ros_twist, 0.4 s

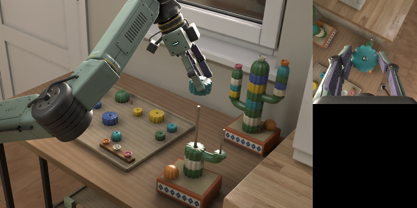R 633 -412 357, 23 -45 -86, -88 -47 1, 54. Base. Camera -208 -955 860, 67 54 -50, 64 -77 3

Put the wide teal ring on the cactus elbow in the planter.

twist: {linear: {x: 0.000, y: -0.001, z: -0.024}, angular: {x: 0.00, y: 0.00, z: 0.00}}
gripper: {position: 0.048}
cmd_vel: {linear: {x: 0.000, y: 0.000}, angular: {z: 0.000}}
